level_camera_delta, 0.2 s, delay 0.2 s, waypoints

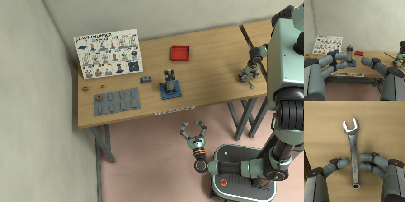R 505 1467 1087, 0 100 0, -98 0 -22, 22, tips 0 -20 130, 12 19 130, -12 19 130. L 93 1237 662, -16 -11 98, 99 0 16, 29, tips 0 24 129, 12 -23 131, -12 -23 131. Base. Camera 2317, -7 84 54, 100 9 0

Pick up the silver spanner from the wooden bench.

R499503499500500500499t500500499i500500500m500500500 L499500500500500500499t500501500i500500500m500500500 B500500500
